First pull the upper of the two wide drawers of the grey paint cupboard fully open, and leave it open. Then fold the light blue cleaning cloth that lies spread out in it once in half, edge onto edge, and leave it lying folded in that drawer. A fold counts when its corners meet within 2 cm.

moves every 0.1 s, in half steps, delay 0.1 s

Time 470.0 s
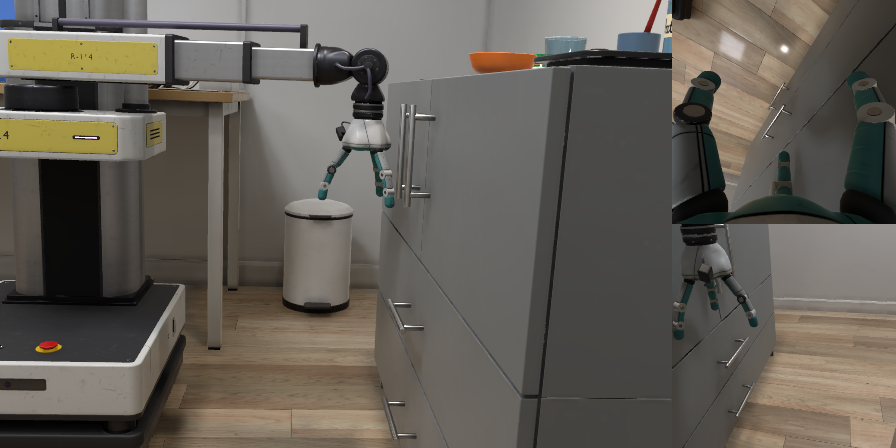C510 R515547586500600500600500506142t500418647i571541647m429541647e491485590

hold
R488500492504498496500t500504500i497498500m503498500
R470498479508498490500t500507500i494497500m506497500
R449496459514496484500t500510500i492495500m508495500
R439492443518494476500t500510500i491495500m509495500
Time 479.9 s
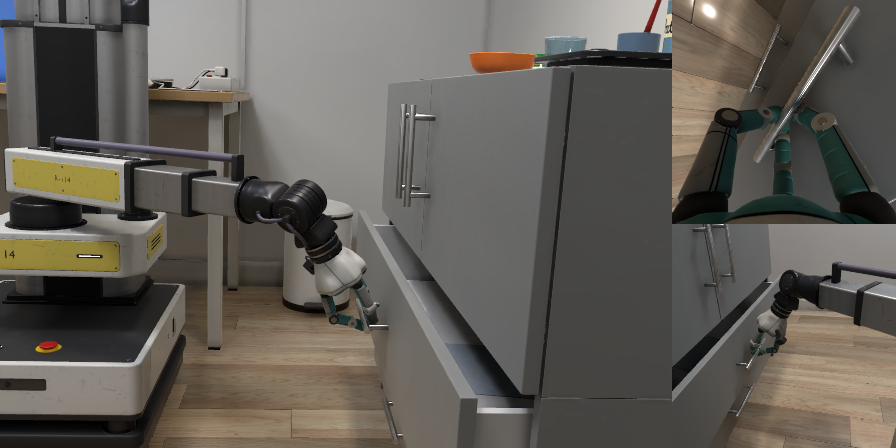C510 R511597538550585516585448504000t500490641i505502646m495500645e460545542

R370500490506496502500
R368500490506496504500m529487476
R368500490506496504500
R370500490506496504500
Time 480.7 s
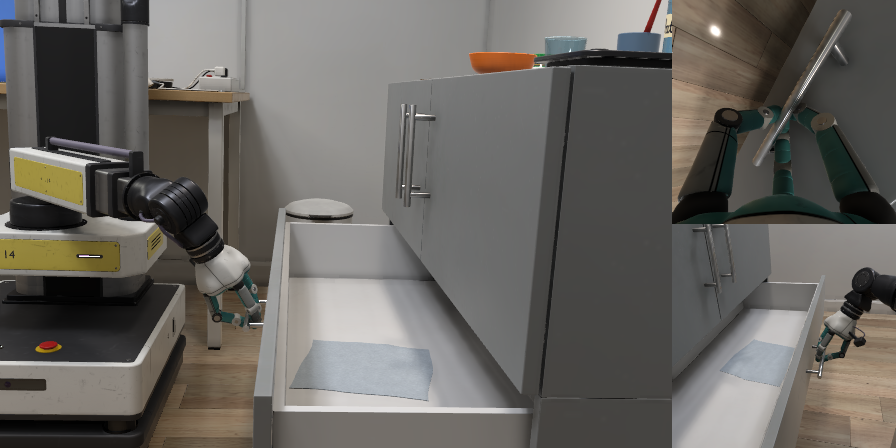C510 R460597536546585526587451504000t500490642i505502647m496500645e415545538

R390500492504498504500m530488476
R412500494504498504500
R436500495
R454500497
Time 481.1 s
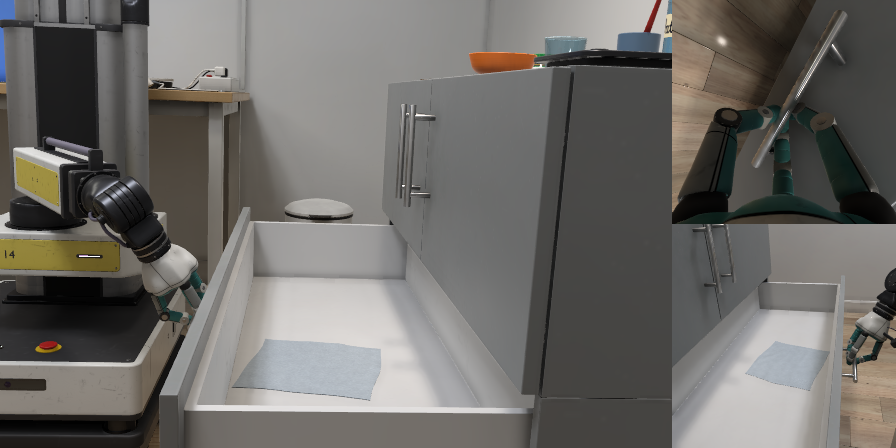C510 R442597535545585529588452504000t500489642i505501647m496499645e400545538

R468500497
R478500496
R486500496
Rm530488475
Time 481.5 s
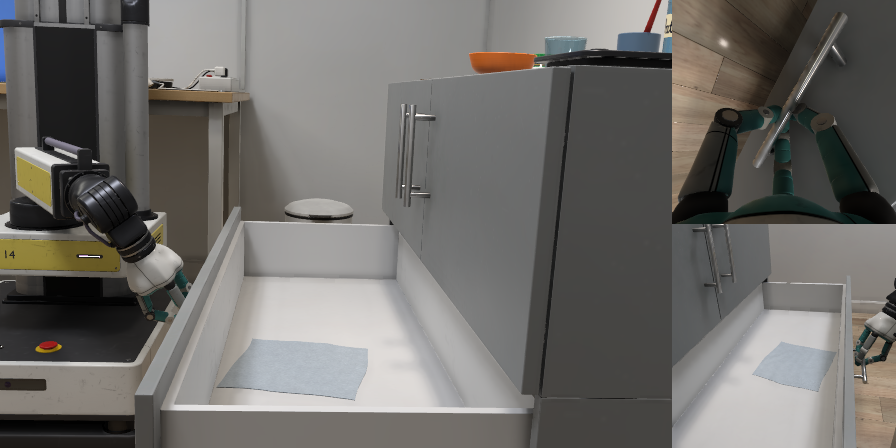C510 R439597535545585529588452504000t500490642i505502647m496500646e397545538

Rm530486475
R490500498
Rt500509495i475486481m523489482
R492500498t500503498i491495495m509496495
R496500498t500499500i500499500m501500500
R498500500i500500499m500500499
Rt500499500i500499499m500500499
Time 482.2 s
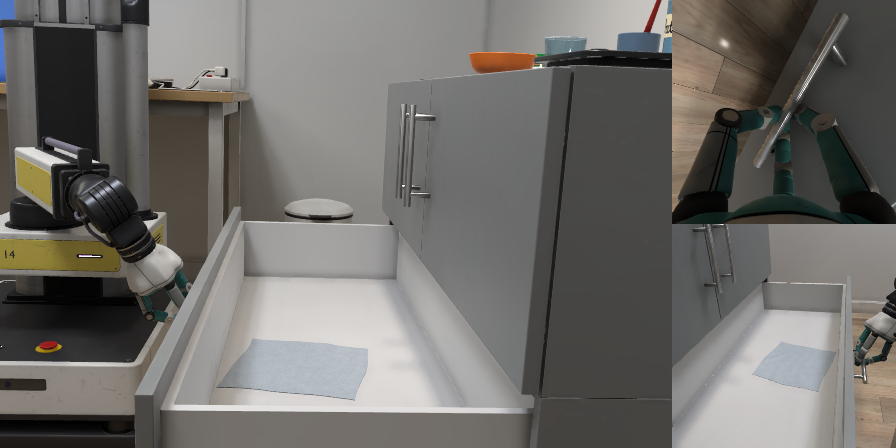C510 R438597535544585529588453504000t500490642i506504648m495501647e398545538

Rt500499500i500499499m500499499
R498500498t500497500i502499499m498500499
Rt500491502i507502498m493504499
R498500500t500485503i514506497m485509499
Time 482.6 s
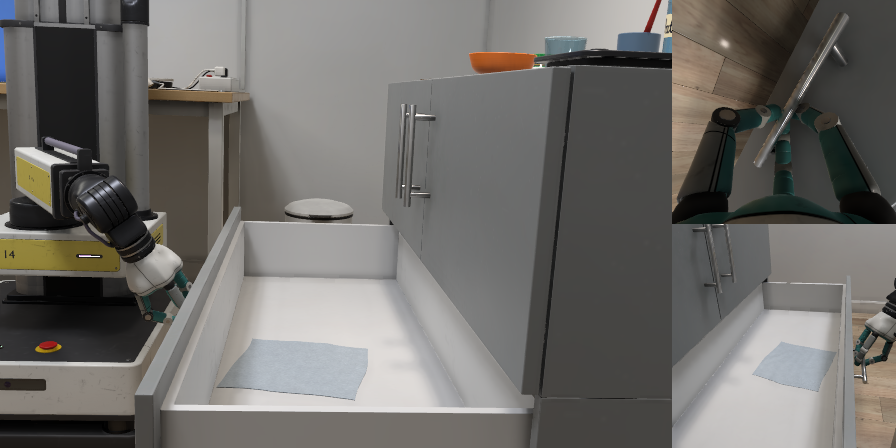C510 R438597534544585529588453504007t500485642i509506647m492503646e398545537

Rt500482504i520510497m481512500
Rt500485503i521510498m483511501
Ri513507500m483509502
Ri503502501m483507502
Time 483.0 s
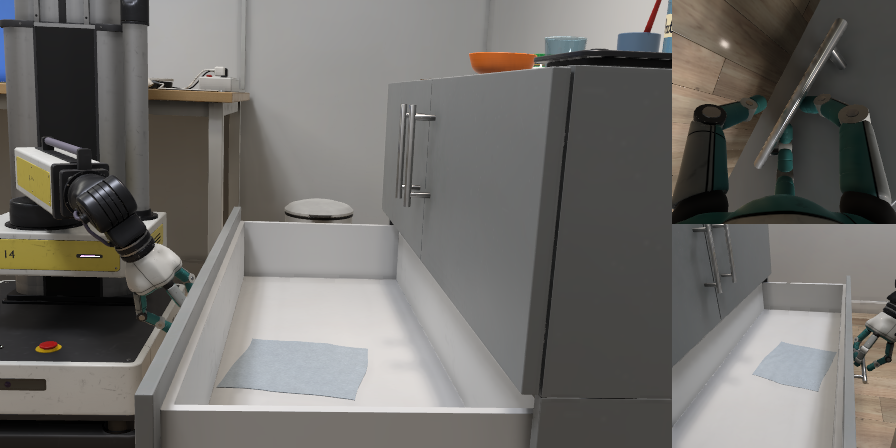C510 R438597535544585529588453505043t500466647i529516645m483513644e397545538

R502498494508496502500i497499502m482506503
R504494492514494504500t500501500m482505503
R506492490514494502500m482504503
R504492492510496500500t500502500m481504503
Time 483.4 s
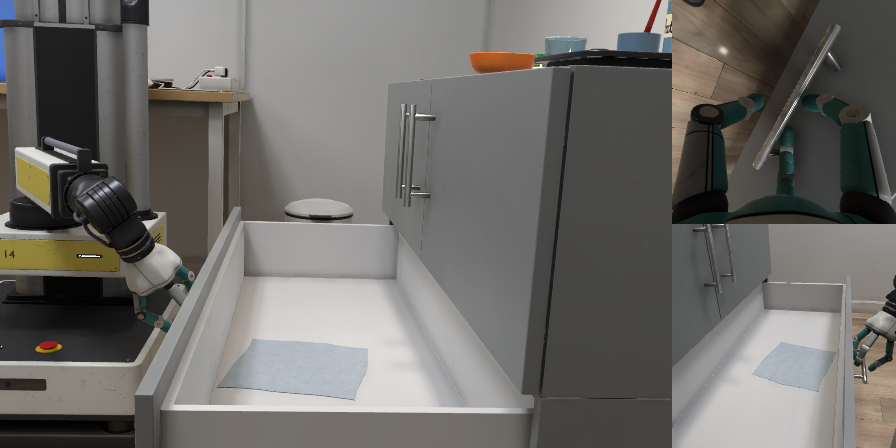C510 R438596535542583536588453505045t500466647i527515646m479517645e399545534

R504494492506498498500t500503500m481503503
Rt500503500m481502503
hold
Rm483500502
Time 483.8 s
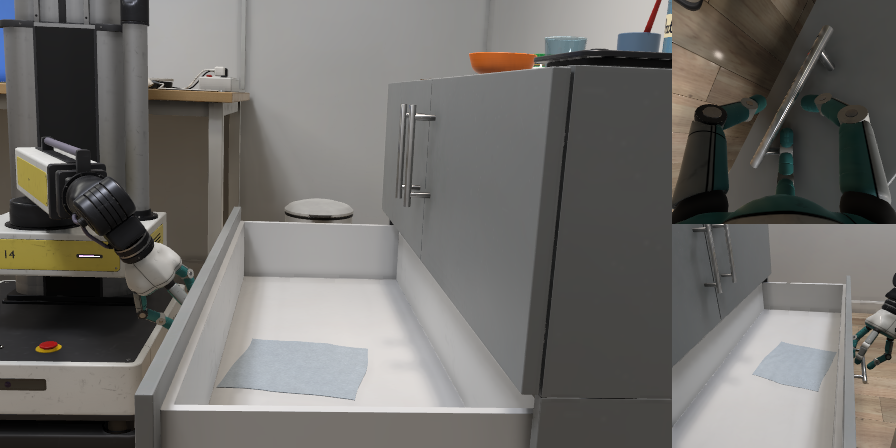C510 R438595536543582539587452506046t500469647i526515647m475518647e398545533

Rt500501500m483499502
R502494492m483498501e504494494
R502484492e504482494
R502470492m484497501e504468494
R502458494m489497501e502460494
R502446498m495498500e500454494
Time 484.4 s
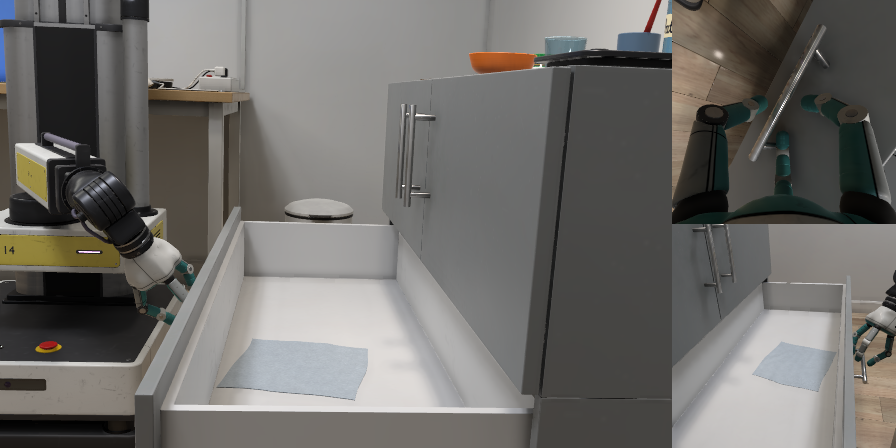C510 R438591535543582539588452505052t500470647i526515647m462516648e399539532

R502440500m509500499e498452494
R500442500m514500499e498454496
R500444500m513500499e498454498
R500446500e500454500
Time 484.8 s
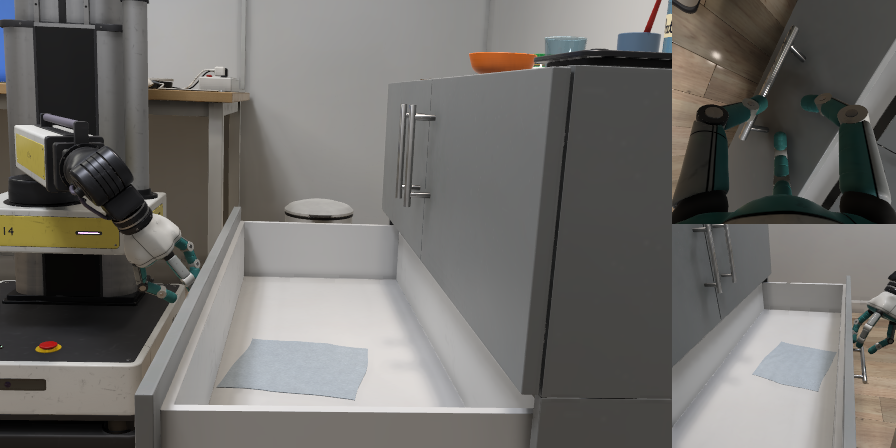C510 R438580534544581540587451504048t500470647i526515647m469515647e398529531

R500444500e500454498
R500446500e500454500
R500446500e500454500
R500446500e500454500
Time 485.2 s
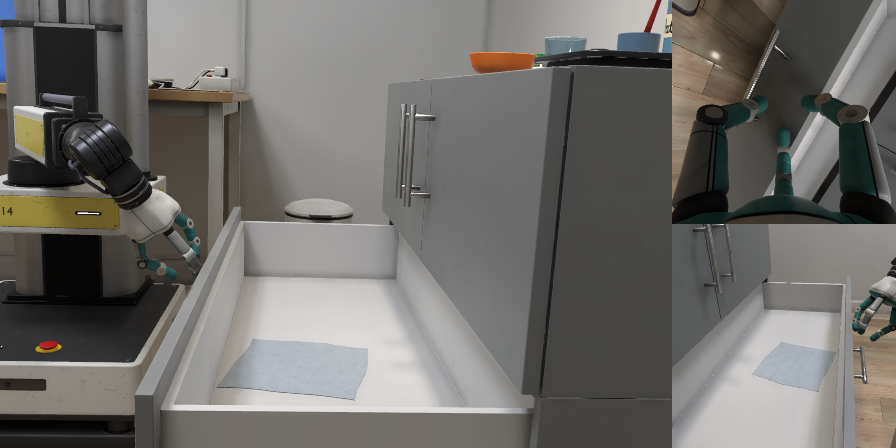C510 R438570535544581540587451504045t500470647i526515647m473515647e398519531

R500446500e500454500
R500446500e500454500
R500446500e500454500
R500448500e500454500
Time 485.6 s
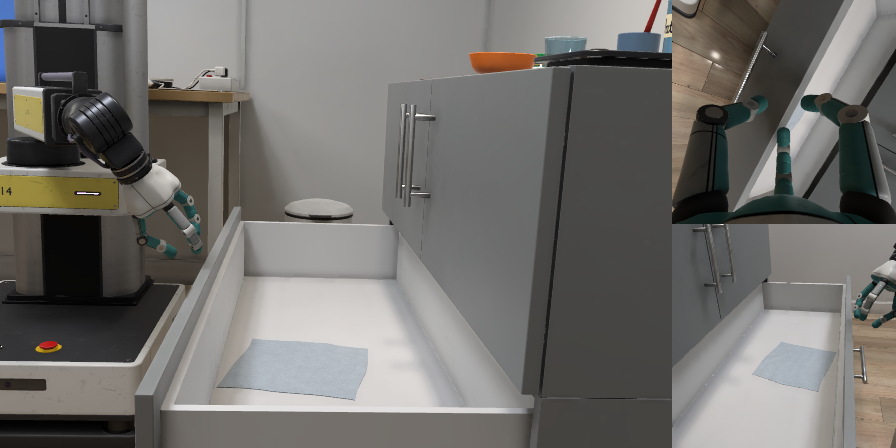C510 R438560535544581540587451504045t500470647i526515647m473515647e398509531

R500456500e504454504
R500470500e504466504
Re502484502
hold
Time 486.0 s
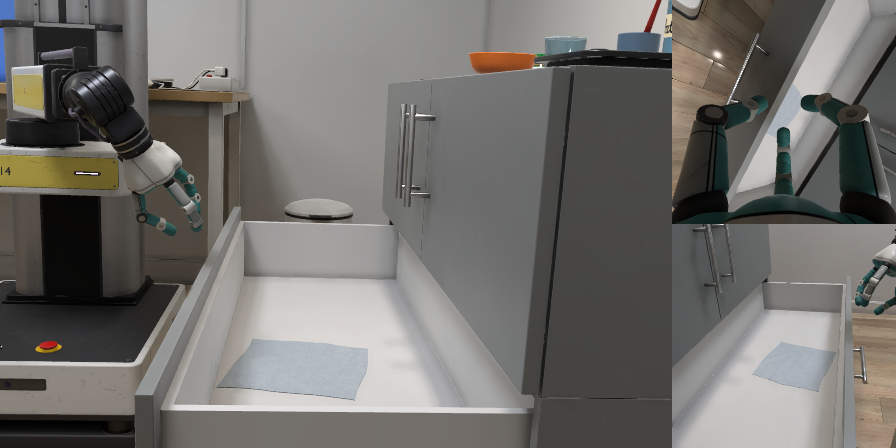C510 R438552535542582539588452505045t500470647i526515647m473515647e399502532

hold
hold
R508504502496494502500
R518510502490486504500
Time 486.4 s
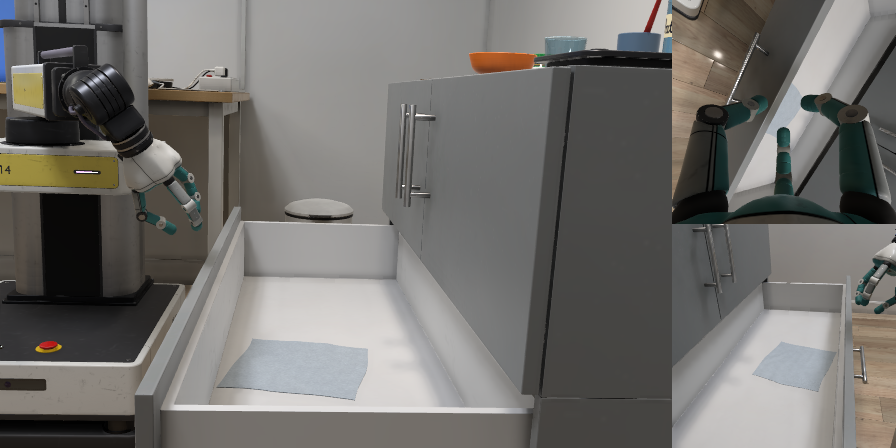C510 R438553535542582539588452505045t500470647i526515647m473515647e400502532

R530516501484478508500
R538520503480472510500
R552526507474462510500
R562528509470454513500
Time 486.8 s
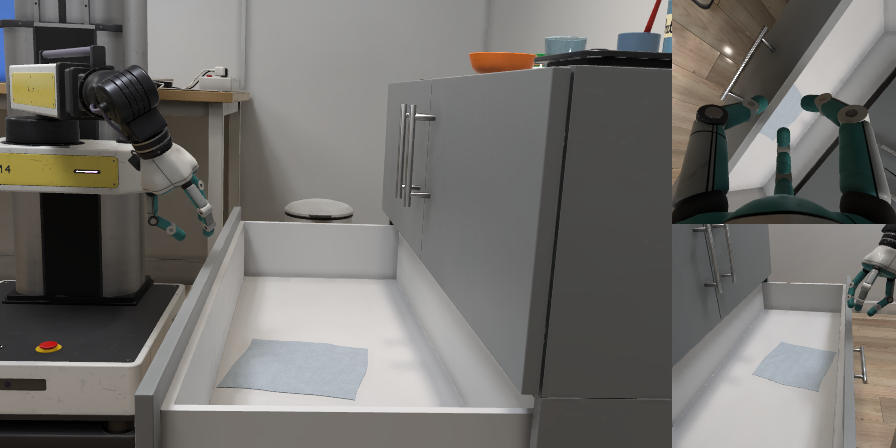C510 R445556535531588535588459526045t500470647i526515647m473515647e413502534

R570526511466450513500
R572520513466448513500
R574516517468448513500
R576514519468448511500
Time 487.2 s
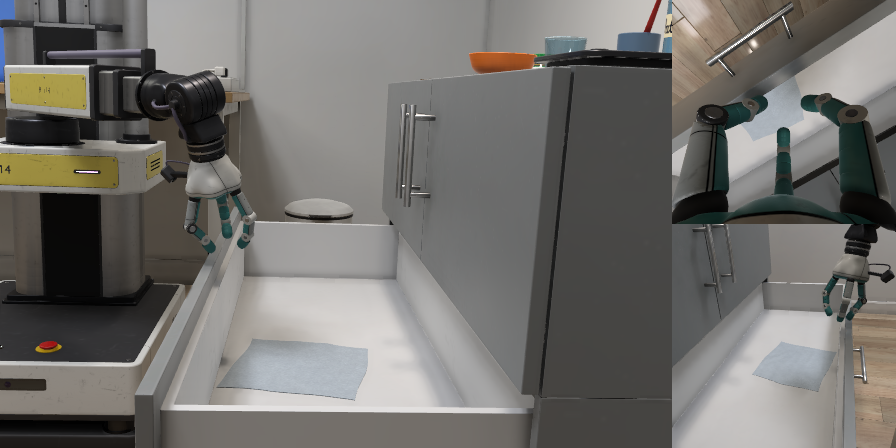C510 R458562537512597521574477563045t500470647i526515647m473515647e435502542

R570508519472454508500
R558504519476462506500
R544502515482472506500
R532500513488480504500
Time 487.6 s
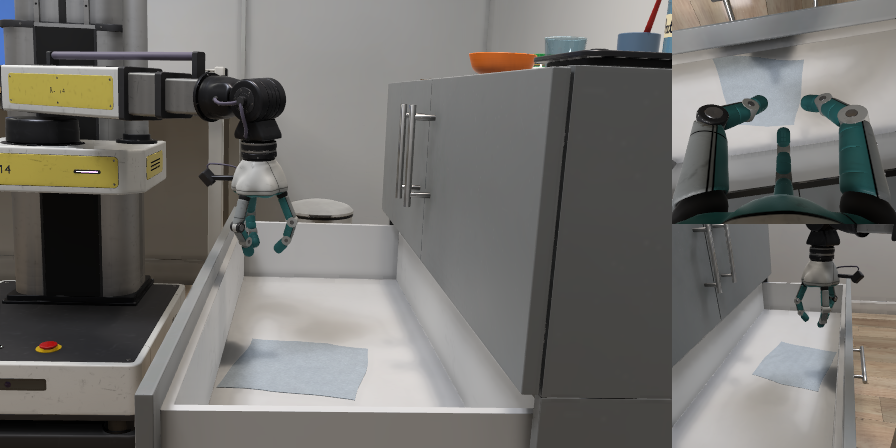C510 R472564540502600504552496586045t500470647i526515647m473515647e451502552

R518500506494488502500
R506500502
hold
hold
